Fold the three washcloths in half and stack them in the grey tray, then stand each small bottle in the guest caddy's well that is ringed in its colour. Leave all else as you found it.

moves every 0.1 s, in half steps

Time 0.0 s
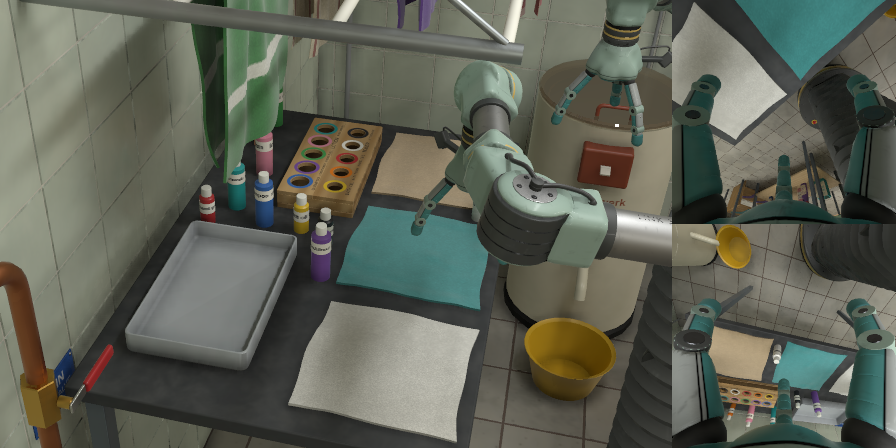C535 R623699615500600501452501412142t500418647i571541647m429541647e676660661 L558712546500600500548500588142t500582647i571459647m429459647e565657477

R504500500t500501500i499500500m501500500 L504500500t500499500i499501500m501501500
R501502497500496500500t500503501i496498502m504498502 L503500501500498500500t500497501i496502502m504502502
R497502495500492500500t500507502i491495503m509495503 L507500501500492500500t500493502i491505503m509505503
R494506489500484500500t500502501i497498501m503498501 L509500500500484500500t500498501i497502501m503502501
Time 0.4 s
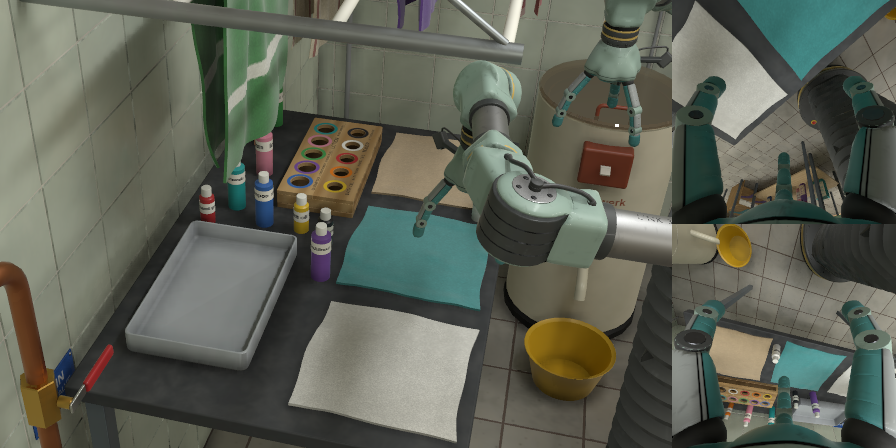C535 R622699614500600501455501411136t500423648i565538649m435538649e675660661 L558712546500600500546500589136t500577648i565462649m435462649e564657477

R489508483500476500500t500511503i486492504m514492504 L513500500500476500500t500489503i486508504m514508504
R485510476500468500500t500500499i502501498m498501498 L516500500500468500500t500499499i501499498m499499498
R481512474500464500500t500500498i502501497m498501497 L519500501500462500500t500499498i502499497m498499497
R478512471498460501500t500498497 L521500500500460500500t500502497i504498496m496497496
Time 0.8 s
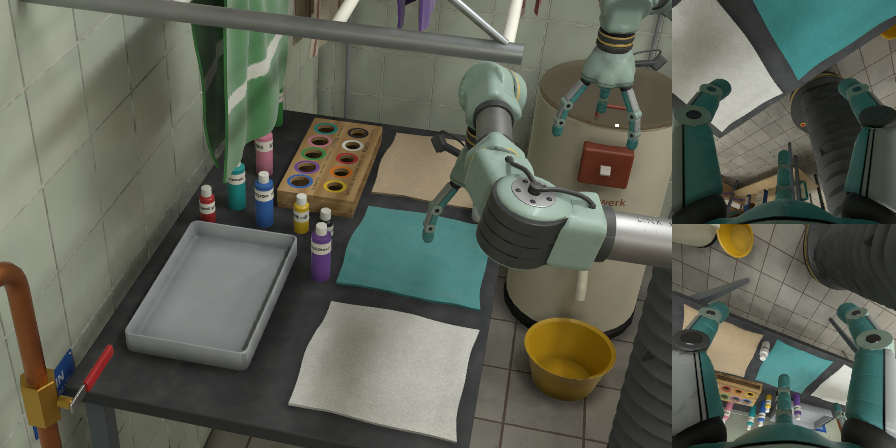C535 R620701611500600501470501405131t500425647i563537648m437537648e671660659 L560712546500600500530500596131t500574647i563463648m437463648e564658476

R478514471498458501500t500503499i500500498m500500498 L521500500500458500500t500497499i499501498m501501498
R478514471498458501500t500505499i497498499m503498499 L521500500500458500500t500495500i497502500m503502500
R477514469500458500500t500506500i496497500m504497500 L521500500500458500500t500494500i496502500m504503500
R477514469500458500500i496498500m504498500 L521500500500458500500i496502500m504503500
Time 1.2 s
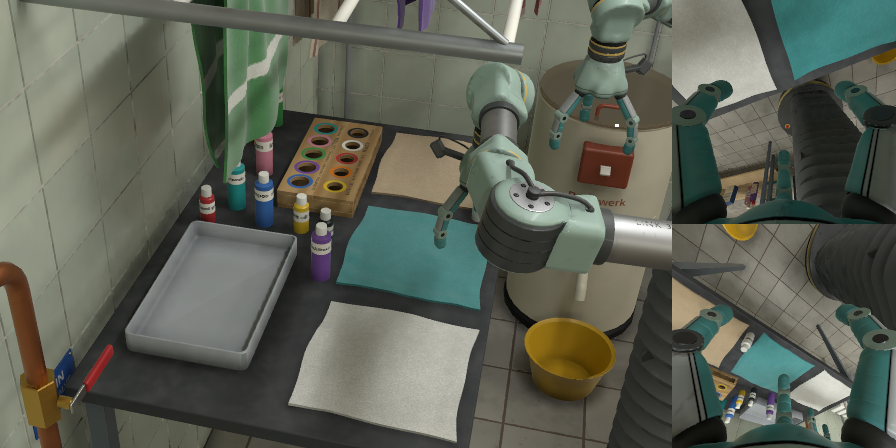C535 R616703606501600500493500400123t500431647i561535647m439535647e666660657 L562712546500600500507500600122t500568647i560465647m440466647e564659477

R477514469500458500500t500503500i495497500m505497500 L521500500500458500500t500497500i495503500m505503500
R479514470498458501500t500508500i491495500m509495500 L520500498500458500500t500492500i496502500m504502500
R479512470498458501500t500509500i495497500m505497500 L520500498500458500500t500492500i495503500m505503500
R477512469498458501500t500508500i496498500m504498500 L521500500500458500500t500492500i496502500m504502500
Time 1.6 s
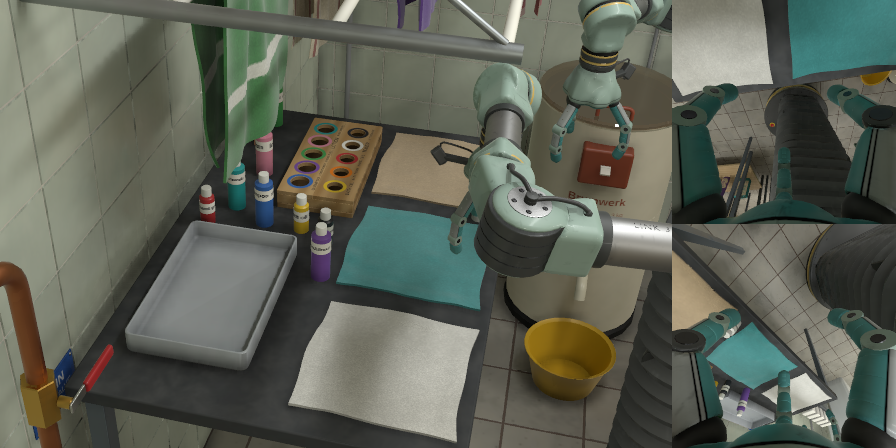C535 R611705601500600500516500401106t500440647i553531647m447531647e661660654 L565712545500600500483500599108t500560647i555468647m445469647e564661477

R477512469501456502500t500506500i496498500m504498500 L521500500500458500500t500494500i495503500m505503500
R477514469501456502500t500505500 L521502500500458500500t500494500i491505500m505502500
R478514468500458500500t500506500i495497500m505497500 L521502500500458500500t500495500i495503500m505503500
R477514469500458500500t500507500i491495500m509495500 L521500500500458500500t500495500i496503500m509505500
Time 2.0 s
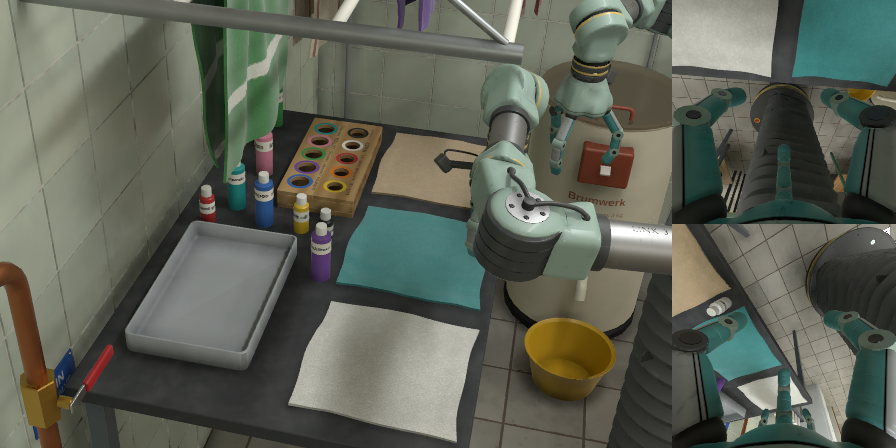C535 R607707596500600501539500408094t500447647i549528647m451528647e655659650 L567713545500600500461500592094t500553647i548473647m451472647e564663477

R478514471500458500500t500506500i495497500m505497500 L521500500500458500500t500495500i495503500m505503500
R478514471498458501500t500505500i496497500m504497500 L521500500500458500500t500494500m504503500
R478512471498458501500t500506500i495497500m505497500 L521502500500458500500t500494500i495503500m505503500
R478512468498458501500t500504500i491495500m509495500 L521500500500458500500i496502500m509505500e498526501
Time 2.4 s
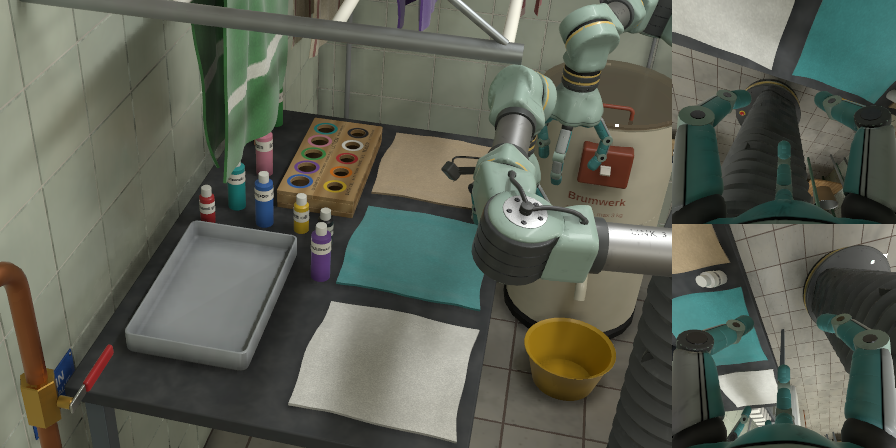C535 R603709591500600500559500420078t500455647i542524647m458524647e650659647 L570713545500600500441499581080t500546647i542476647m458476647e564664477

R478514468500458500500t500505500i495497500m505497500 L521500500500458500500t500495500i495503500m505503500
R477514469500458500500t500505500i496498500m504498500 L521500500500456500500t500495500i491505500m504502500
R478514471500458500500t500505500i496498500m504498500 L521500500500458500500t500494500i495503500m504502500
R478512471498458501500t500505500i496498500m504498500 L521500500500458500500t500495500i495503500m504502500
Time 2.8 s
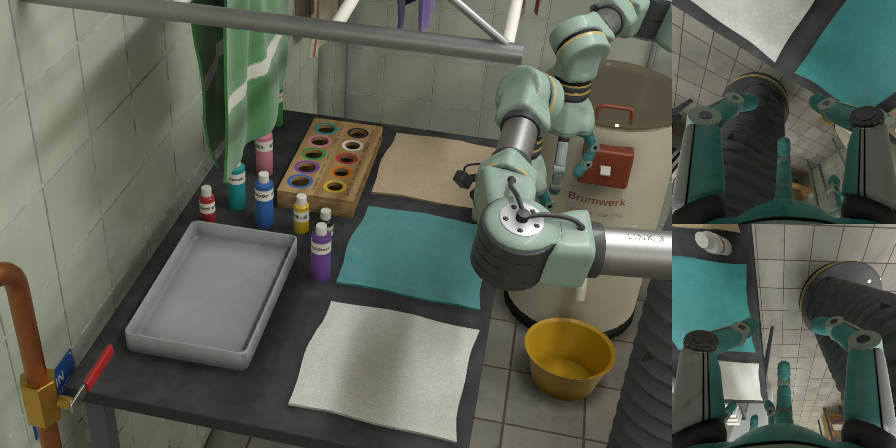C535 R599711587501600500576500435066t500460647i536521647m464521647e646658642 L573713545500600501424499564066t500540647i536480647m464479647e563667478

R480512472498460501500t500505500i496497500m504497500 L518500499500462500500t500495500i496502500m504502500
R482510476499466503500t500505500i496497500m504497500 L516502500499466498500t500495500i496502500m504503500
R488508482501474502500t500504500i496497500m504497500 L513500500500474500500t500495500i495502500m504503500
R493506488501482502500t500501500i497499500m503499500 L512500501500482500500i496502500m504503500
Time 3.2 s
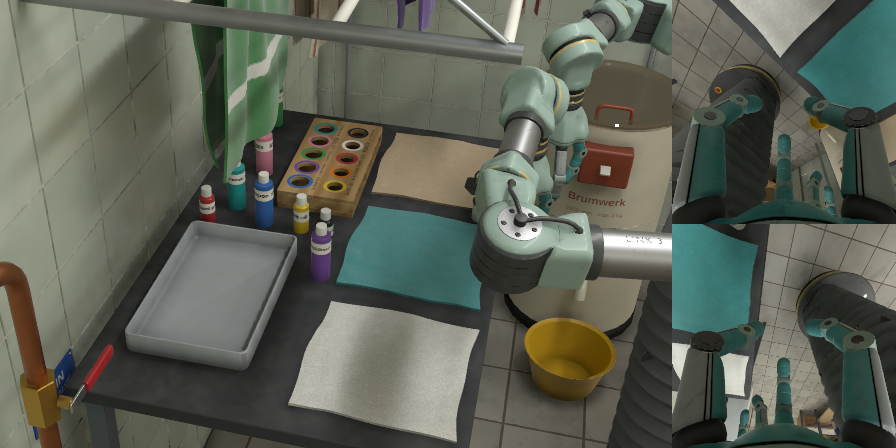C535 R595713583500600500587500451054t500466647i531518647m469518647e642658639 L574713545500600500413500550054t500534647i531482647m468482647e563669479

Rt500508498i490495497m510495497 Lt500495499i494503499m506503499
Rt500501500i499500500m501500500 Lt500490497i488507496m512506496
Rt500506498i493496498m507496498 Lt500501500i500501500m501500500
Rt500497501i502501501m498501501 Li503498501
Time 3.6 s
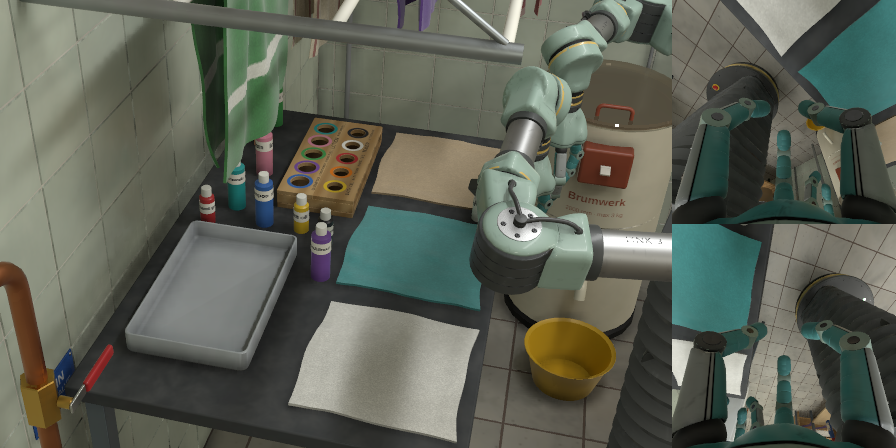C535 R595713582500600500588500453043t500471645i525515645m475515645e641658638 L575713545500600500412500547042t500529646i524486645m475485645e563669479

Ri502501501
hold
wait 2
R507500501 L506498503
hold
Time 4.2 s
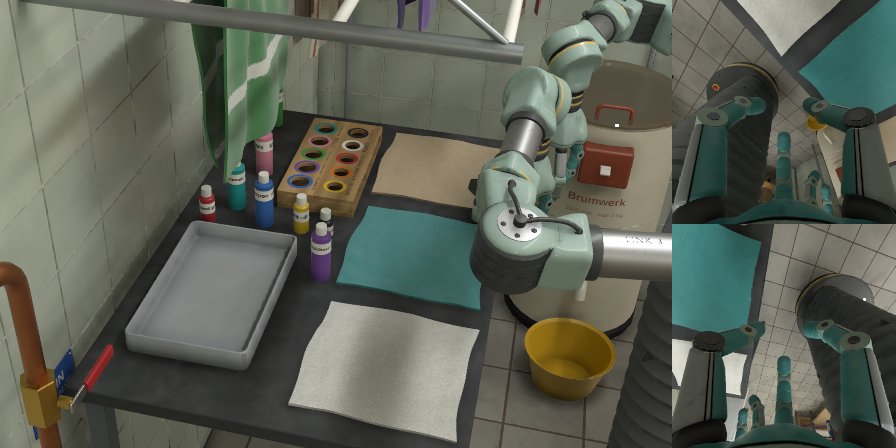C535 R595713582500600500588500453049t500467647i528516647m472516646e641658638 L575713545500600500412500547049t500533647i528483646m472484646e563669479

R507500501 L508498502
R507500501
hold
hold
hold
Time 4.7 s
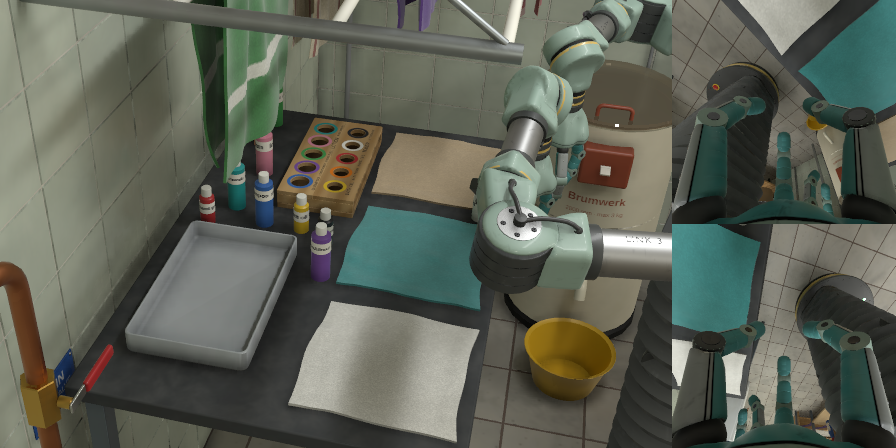C535 R596713582500600500588500453049t500467647i528516647m472516646e642658639 L575713545500600500412500547049t500533647i528483646m472484646e563669479

hold
B505505505
B514514515
B524525525
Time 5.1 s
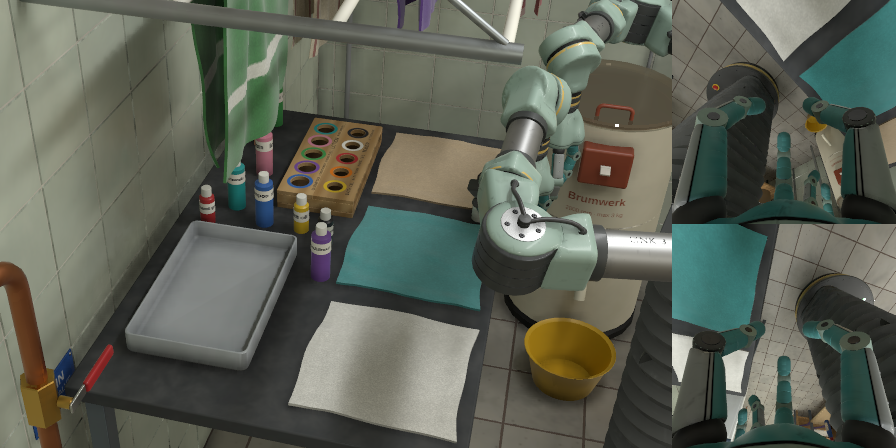C535 R591713579499600500590501455049t500467647i528516647m472516646e636658636 L572712541499600500411499545049t500533647i528483646m472484646e561669476

B532533533
B538540540
B542545545
B544546546
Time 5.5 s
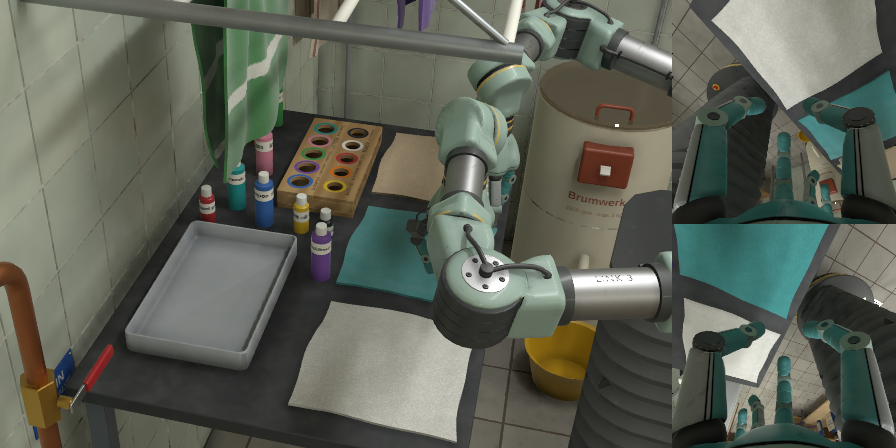C535 R560714558500600500594500467049t500467647i528516647m472516646e601659620 L546714518500600500406500533049t500533647i528483646m472484646e546670453

B541543543
B536538538
B529531531
B521522522
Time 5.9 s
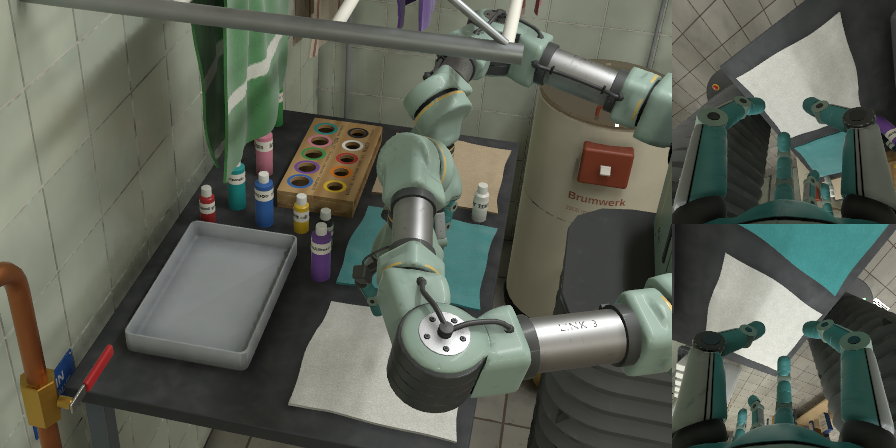C535 R538714536500600501597500477049t500467647i528516647m472516646e570658602 L528714495500600501403500524049t500533647i528483646m472484646e534670429

B511511512
hold
hold
hold
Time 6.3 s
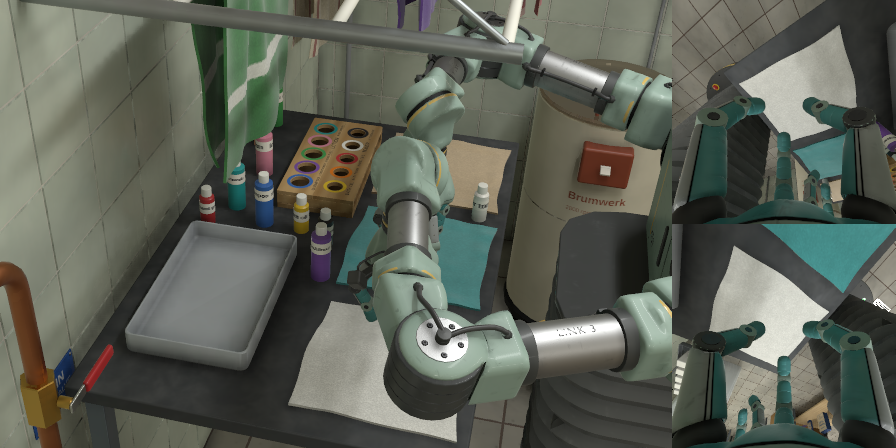C535 R537713535499600500597501478049t500467647i528516647m472516646e564658599 L527713494499600500403499523049t500533647i528483646m472484646e532670425

hold
hold
hold
hold
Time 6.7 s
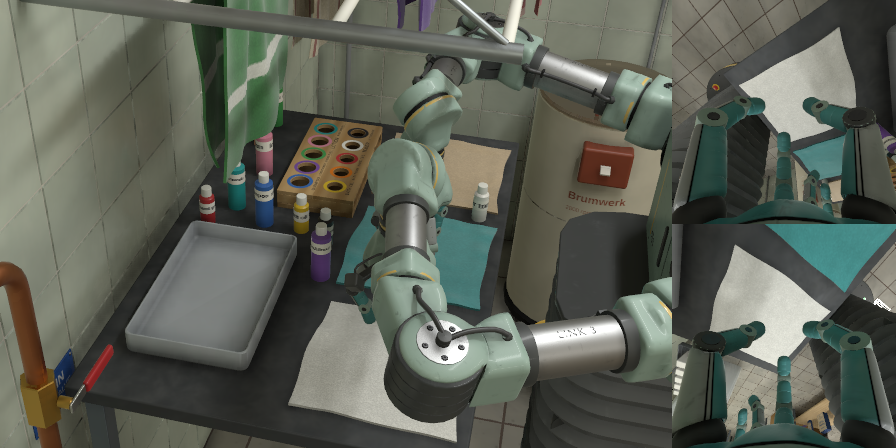C535 R536714534500600500598500478049t500467647i528516647m472516646e564658599 L526713493500600500403500522049t500533647i528483646m472484646e532670425

hold
R504498503 L504498503
R503508501e499512498 L503508501e499512503
R500524500e499528498 L500524500e499528503
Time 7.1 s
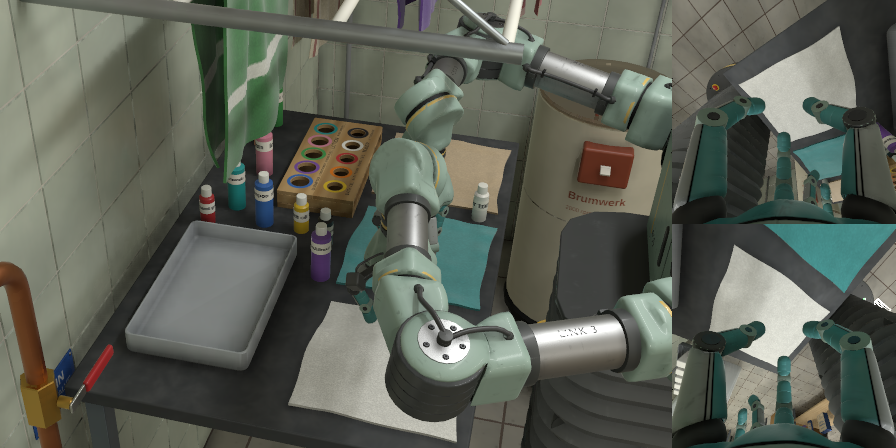C535 R536714535499600500598501478049t500467647i528516647m472516646e564659599 L526714493500600500403500522049t500533647i528483646m472484646e532670425

R502544499e499548498 L502544499e499546503
R502560499e497562499 L502560499e501560502
R503562501e497562499 L503562501e500562500
R503552501e498556501 L503552501e501554502
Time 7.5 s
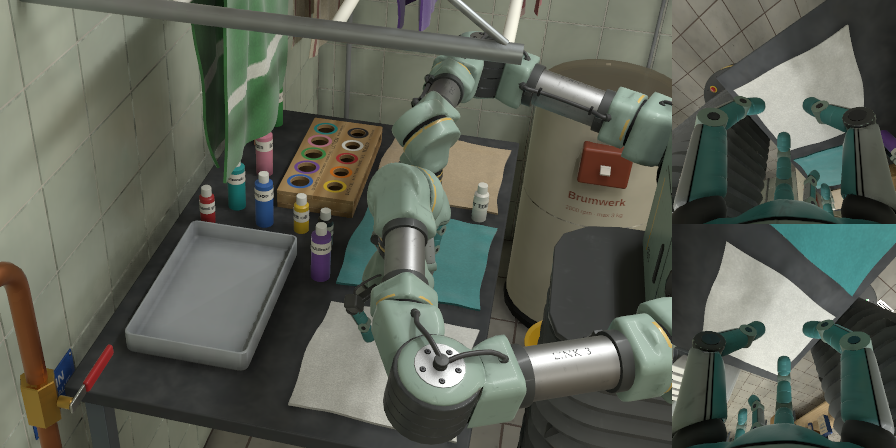C535 R536724535500600500598500478049t500467647i528516647m472516646e564667599 L526723493500600500403500522049t500533647i528483646m472484646e532678425

R503546501e500548500 L503544501e499548503
R503546501e500550500 L503546501e499550503
R503546501e499552498 L503546501e499550503
R503538501e499546498 L503538501e501544502
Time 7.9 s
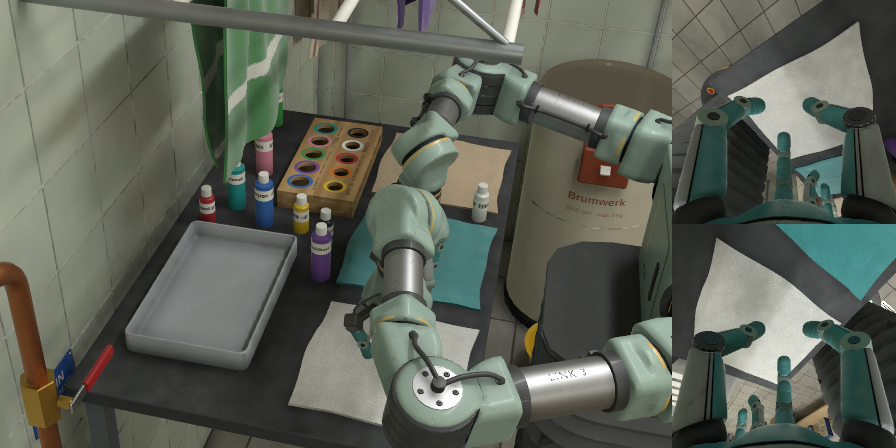C535 R536731535500600500598500478049t500467647i528516647m472516646e564675599 L526731493500600500403500522049t500533647i528483646m472484646e532686425

Re501532497 L503522501e499530503
hold
hold
hold
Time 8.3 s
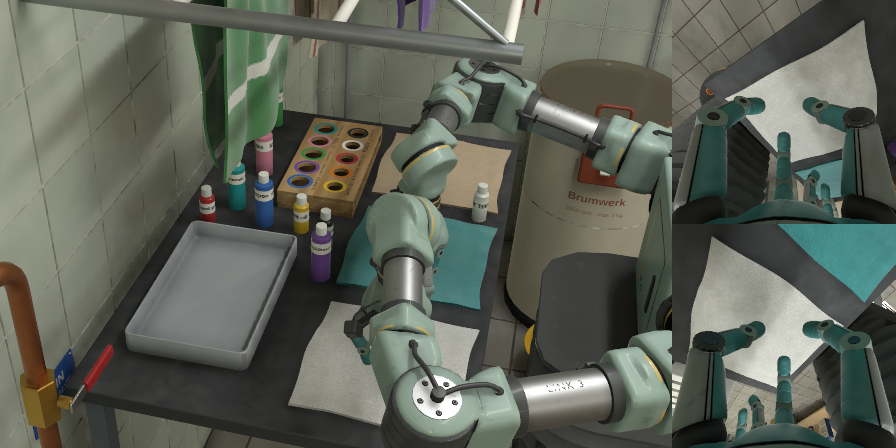C535 R536733535500600500597500478049t500467647i528516647m472516646e564678599 L526733493500600500403500522049t500533647i528483646m472484646e532690425

hold
R500502500 L500500500
R501506502 L500506500
R499512503 L498512501
R500522504 L496522502
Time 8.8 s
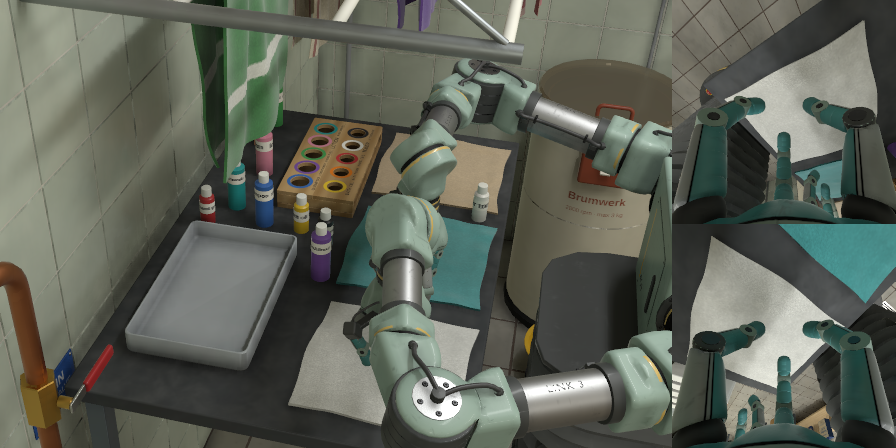C535 R536734535500600500598500478049t500467647i528516647m472516646e564679599 L526734493500600500403500522049t500533647i528483646m472484646e532690425

R497532506 L495532503
R497540506 L495540503
R495546507500502500500 L493546504
R495548507 L493548504500502500500
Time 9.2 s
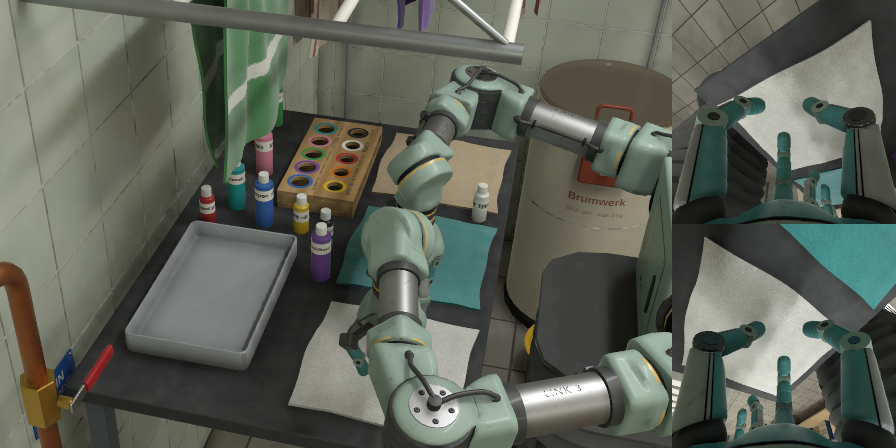C535 R535740536500600500597500478049t500467647i528516647m472516646e564683599 L525740494500600500403500522049t500533647i528483646m472484646e532694425

R493550508 L493550504
R493546508 L493548504
R495544507 L493544504
R497534506 L495534503
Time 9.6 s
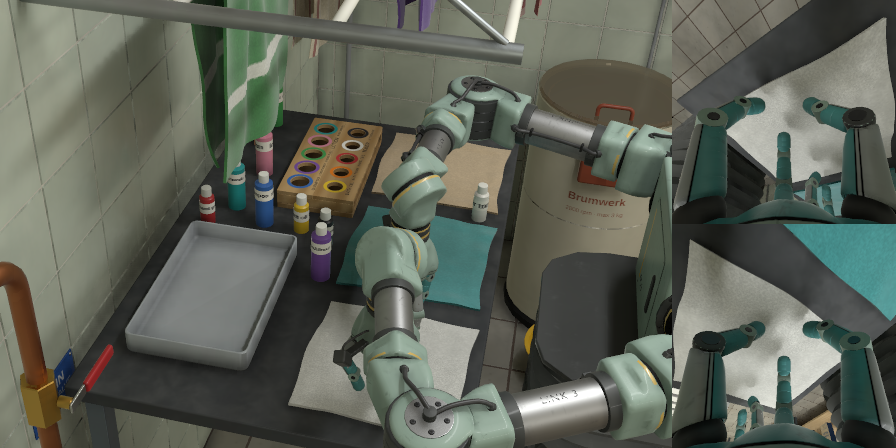C535 R534748537500600500597500477049t500467647i528516647m472516646e564688600 L523748494500600500403500523049t500533647i528483646m472484646e532699425

R497526504 L496526502
R501514502
L501506502
hold
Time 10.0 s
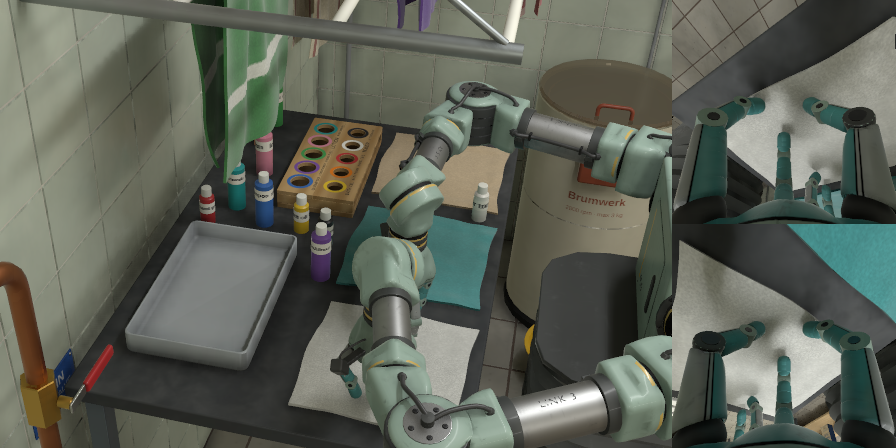C535 R533751537500600500597500477049t500467647i528516647m472516646e564690600 L523751494500600500403500523049t500533647i528483646m472484646e532701425

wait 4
R500496500 L502496499
R499496498 L499496498
hold
hold
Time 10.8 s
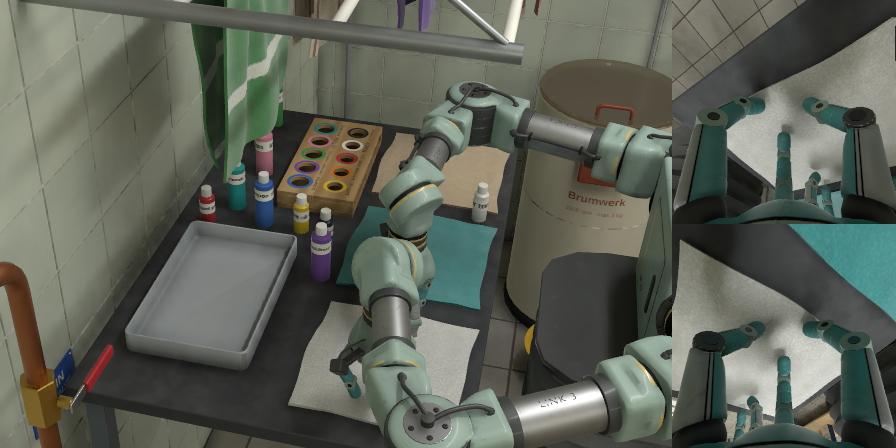C535 R533751537500600500597500477049t500467647i528516647m472516646e564690600 L522751494500600500403500523049t500533647i528483646m472484646e532701425

L502496499
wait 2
L503500501
R503502501 L503502501
R503506501 L503506501
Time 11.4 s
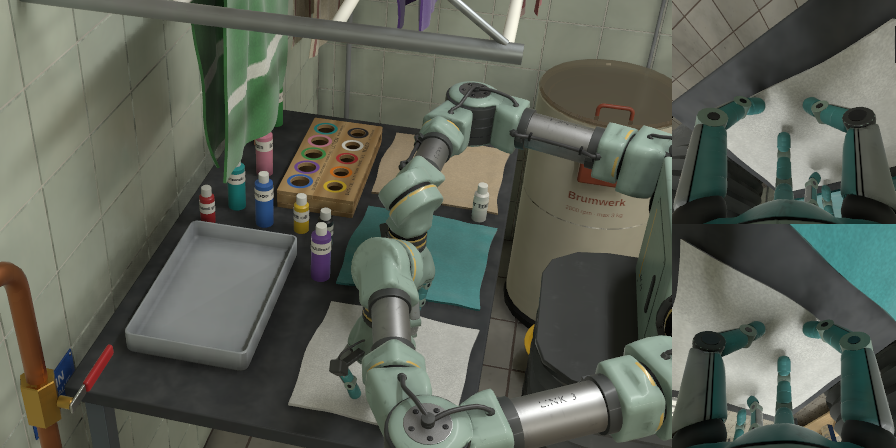C535 R533752537500600500597500477049t500467647i528516647m472516646e564690600 L522752494500600500403500523049t500533647i528483646m472484646e532701425

R503508501 L503508501
R501508502 L503508501
R501508502 L502508499
R501508502 L502508499
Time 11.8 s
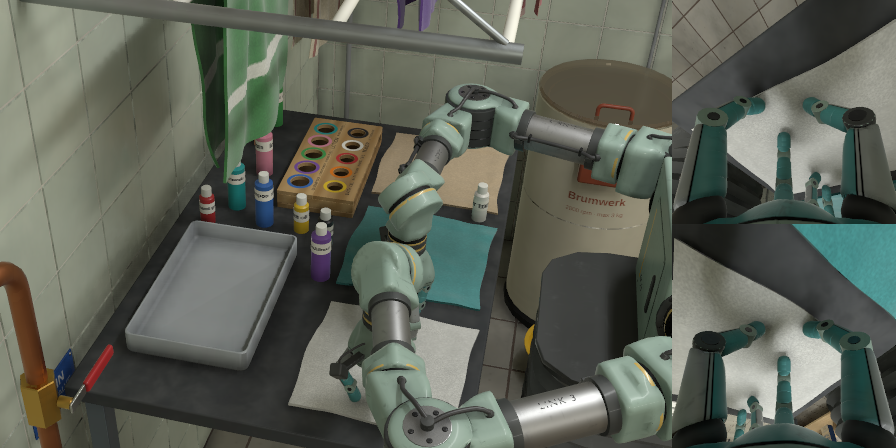C535 R533753537500600500597500477049t500467647i528516647m472516646e564691600 L523753494500600500403500523049t500533647i528483646m472484646e532702425

R502508499 L502508499
R502508499 L502508499i501500500
R502508499 L500508500
hold
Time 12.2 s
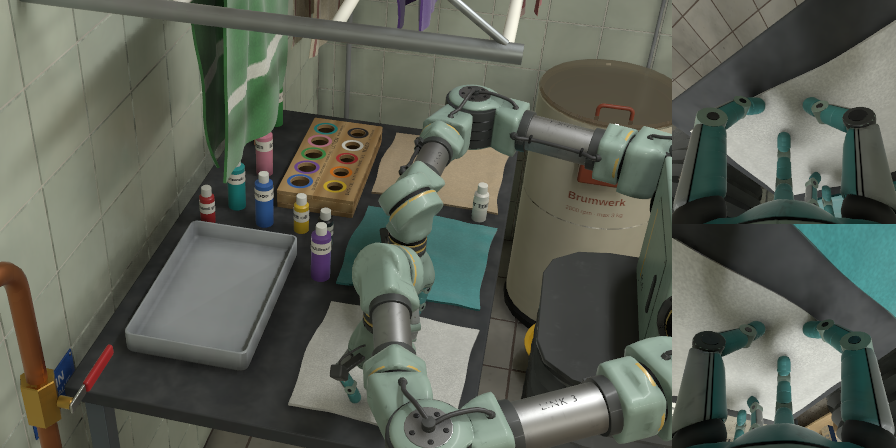C535 R533754537500600500597501477049t500467647i528516646m472516646e563692600 L523754494500600500403500523050t500533646i528483646m472484646e532703425

R500506500499500498500m499501501 Li501500501
R500504500 L502506499
L502504499m499500501
Rt500503499i497498499m503498499 Lt500497499i497502499m503502499
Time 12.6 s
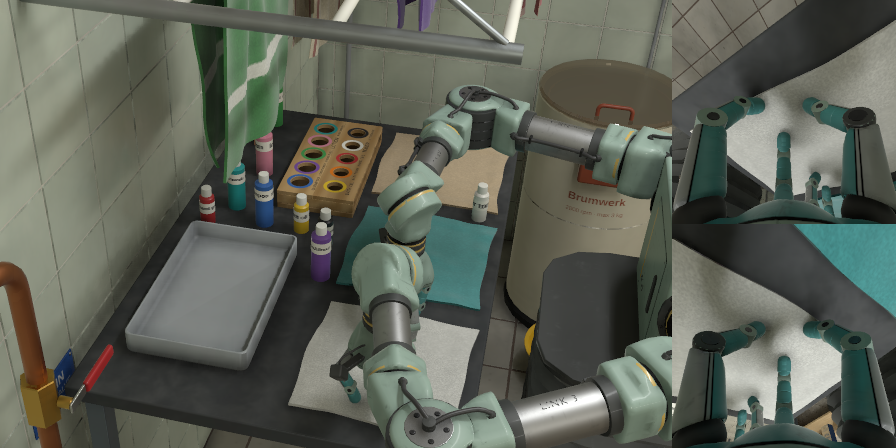C535 R533754537500600500597500477049t500467647i528517646m472516646e563692600 L522754494500600500403500523049t500533646i528483646m472483646e532703425

R503506501t500509497i489493496m511493496 Lt500490497i488507496m512507496
Rt500515495i482489493m518489493 Lt500484495i480512492m520512492
R503504501t500515495i482489493m518489492 Lt500484495i480512492m521512491
Rt500516494i482490491m520489490 L503502501t500485495i483510492m518510492
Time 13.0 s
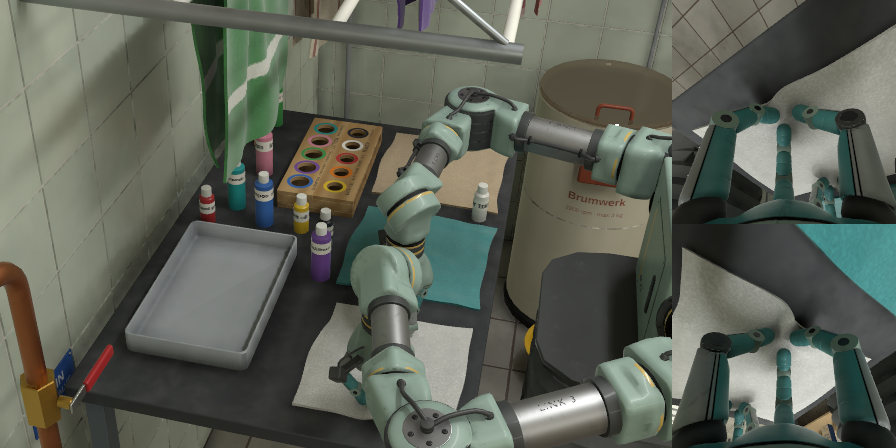C535 R532755537500600500597500477014t500481642i512507640m489506640e564692600 L522755494500600500403500523011t500517642i510494639m490494639e532703425

Rt500508498i492496497m508496497 L503500501t500493499i495504499m506503499
R504500500t500502502i500500503m499501503 L503502501t500499501i500500502m500500502
R503502501t500498503i506503505m494503505 L503504501t500501502i503498503m498498503
R502506499t500498503i506503505m494503506 L503506501t500501502i504498503m496498503
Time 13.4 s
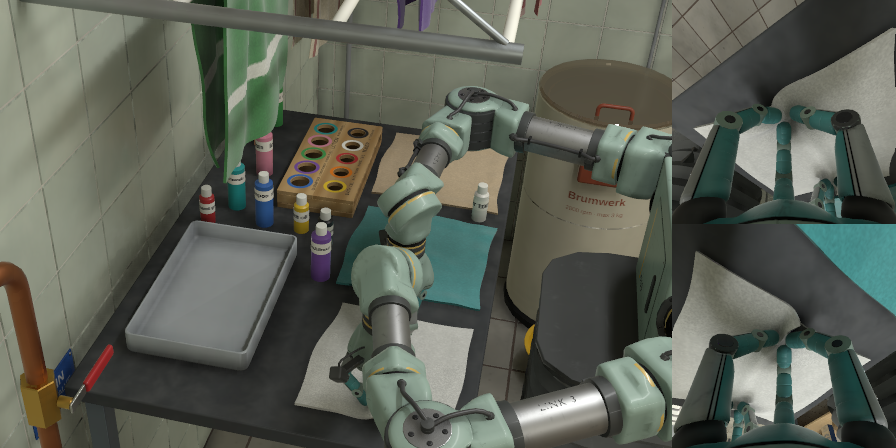C535 R533755537500600500597500477009t500485643i510506641m491506641e564692600 L522755494500600500403500523011t500516643i511494641m490494642e532703425

R503510501 Lt500502502i504497503m496498503
R503508501t500500502i502501503 Lt500503502i504497503m496498503
Rm497501503 Lt500503502i505497503m496498503
R503506501t500498502i503502502m496502503 Lt500504502m495497503
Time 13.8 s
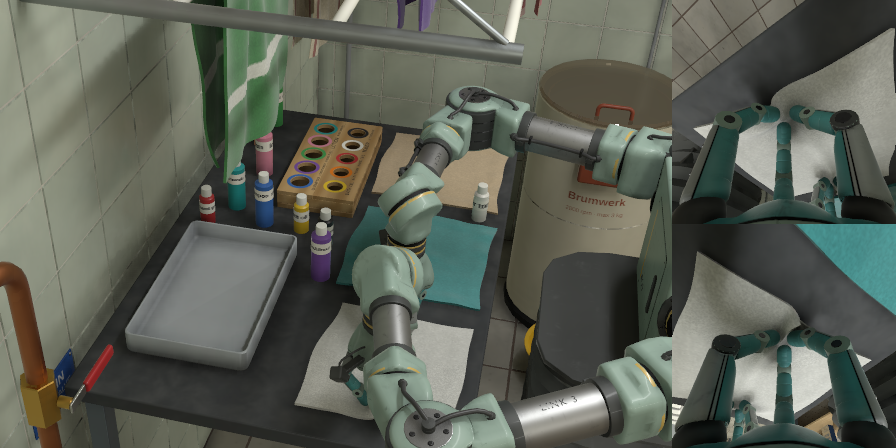C535 R533755537500600500597500477009t500486644i511507643m490506643e564692600 L522755494499600501403499523013t500516644i512493643m488493643e532703425

Rt500493503i507504503m492504504 Lt500507503i507496503m493496503
Rt500489503i511506503m488507504 L503506501t500510503i510494504m490494503
R503506501t500487503i512507503m487507504 L503504501t500511503i511494504m489494504
Rt500486503i513507503m487507503 Lt500512504i512493504m488493504
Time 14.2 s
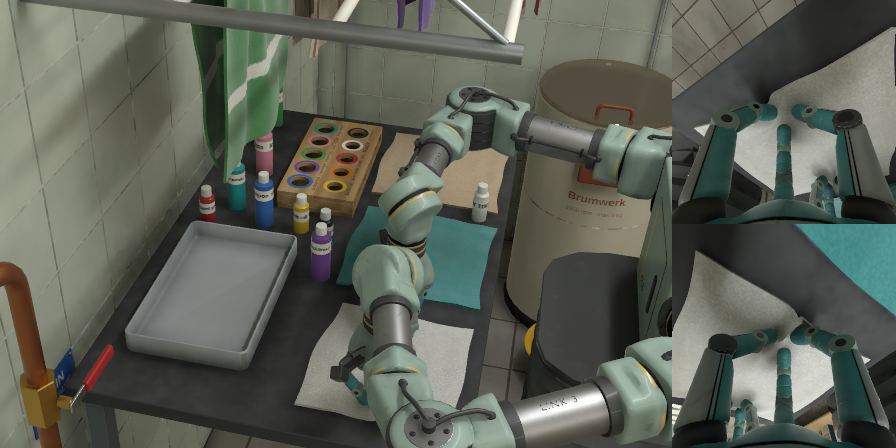C535 R533754537500600500597500477020t500482644i516509644m485509644e564692600 L523754494499600500403499523021t500520644i516491644m484491644e532703425

Rt500486503i513507503m487507503 Lt500512504i512493504m488493504
R500504500t500486503i512506503m487508503 Lt500512504i512493504m488493504
Rt500487504i512506504m488507504 Lt500512503i512493504m488493504
Rt500498501i501501501m499501501 L500506500t500509503i509494504m490494504
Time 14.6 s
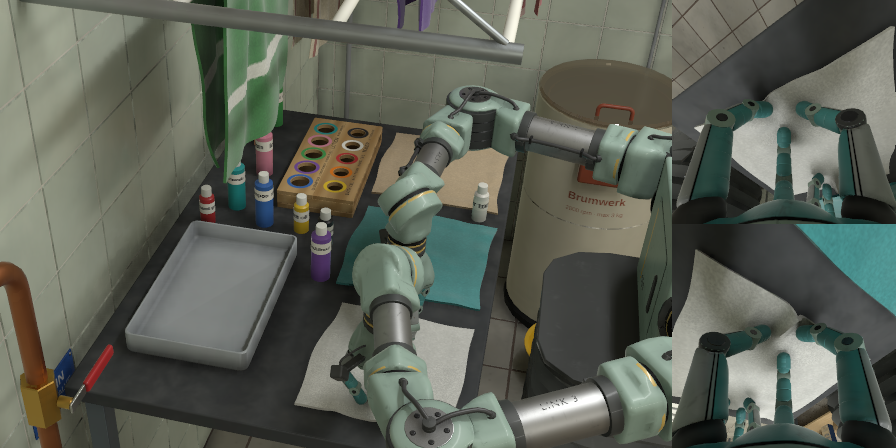C535 R533754537500600500597500477034t500474646i521512645m478512645e564692600 L523754494500600501403499523032t500525646i521488645m479488646e532703425

Rt500509497i490494496m512494496 Lt500505502i506496502m494497502
Rt500518493i479488490m522488489 Lt500497499i497502499m503502499
R503506501t500522490i475485485m527485484 L502506499t500492497i491505496m509506496
Rt500519491i479487486m522487486 Lt500485494i483510492m517511491
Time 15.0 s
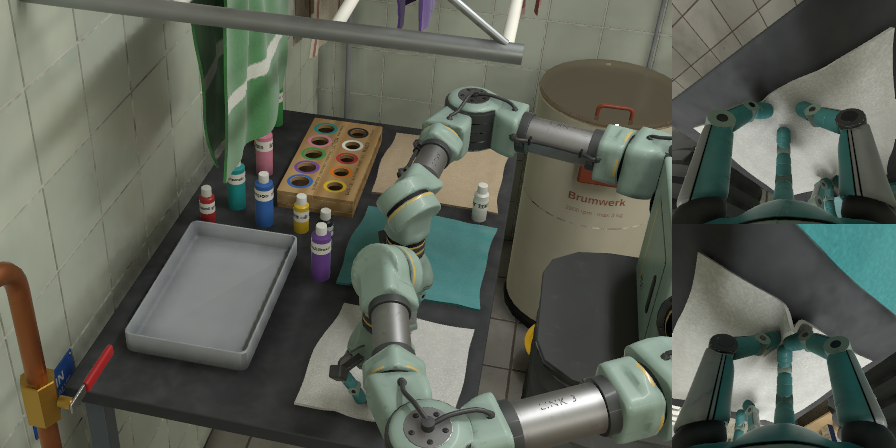C535 R533755537500600500597500477001t500487641i506505639m496504637e563693600 L522754494500600500403500523025t500522645i517490644m483490644e532703425

R504500500t500511496i489493494m510493495 Lt500478490i475515485m526516484
R503502501t500506499i495496499m502497501 Lt500481491i480512487m521512486
R503504501t500503500i498498500m499499502 Lt500489496i488507494m515507492
Rt500503500i500499501m497500503 L502502499t500498501i495501499m510502497
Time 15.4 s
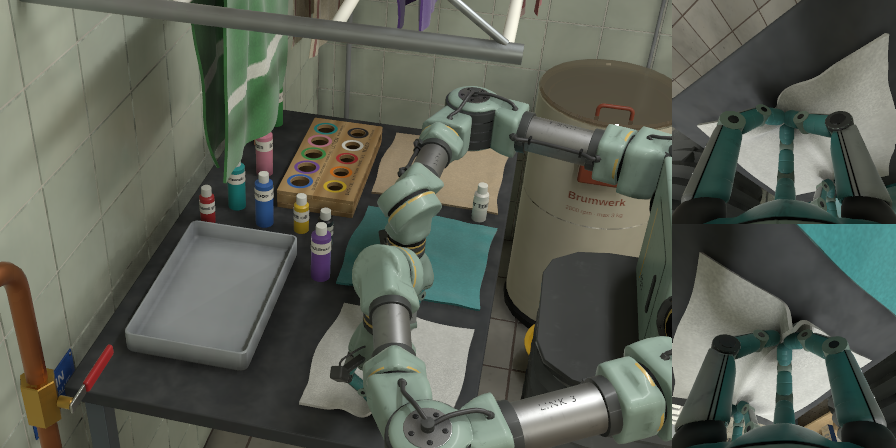C535 R533755537500600500597500477002t500486643i507504641m496503639e564692600 L523755494500600500403500523002t500507640i508497640m488497641e532703425

Rt500502501i501500502m496501504 L499504498t500503503i498499502m506500500
Rt500501501i503501502m495502504 Lt500504503i500498502m504498500
Rt500499501i503501502m494502504 Lt500504503i501498502m503498501
R504506500t500498501i503501502m494502503 L501506497t500504503i502497502m501497502
Rt500498502i504501503m495502503 Lt500505503i503497503m500497502
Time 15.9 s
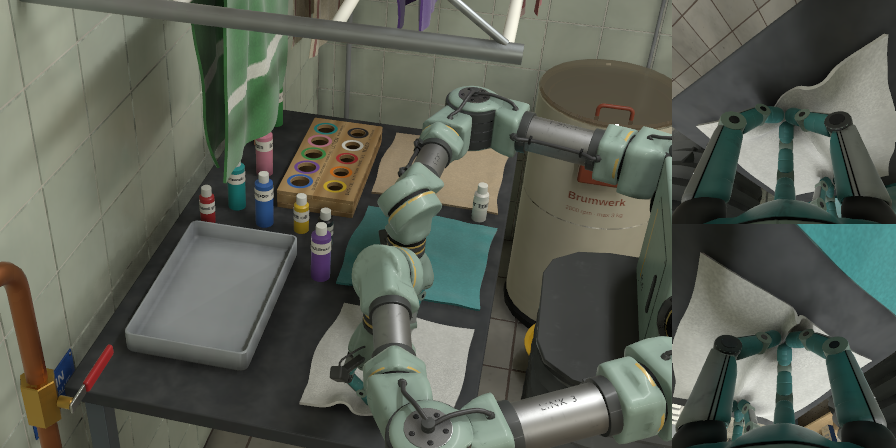C535 R533755537500600500597500477006t500487644i509506643m492505643e564692600 L523755494500600501403500523006t500510643i509496643m488496643e532703425

R503504501t500497502m495502503 Li503497503m500496502
Rt500495502i506503503m494503503 L499506498t500507503i505496503m497495503
R503506501t500493502i508504503m492504503 Lt500509503i507495503m495494503
Rt500492502i509504503m491505503 L502504499t500510503i508494503m494494503
Rt500492503i510505503m490505503 L502504499t500510503i509494503m493493503
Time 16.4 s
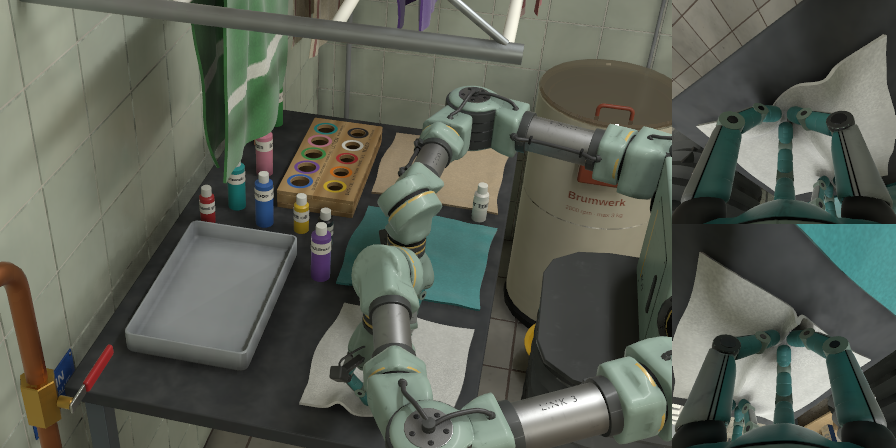C535 R533754537500600500597500477010t500486644i511507644m489506644e563692600 L523754494500600501403500523011t500513644i511494644m487495644e532703425

Rt500491503i510505503m490506503 Lt500511504i509494504m493493504
R503504501t500495503i506503503m495504503 L502506499t500503502i501499501m500498501
Rt500498501i501500501m500501501 Lt500497499i494503498m506502498
Rt500503499i495497498m506497498 Lt500491497i488506494m512506494
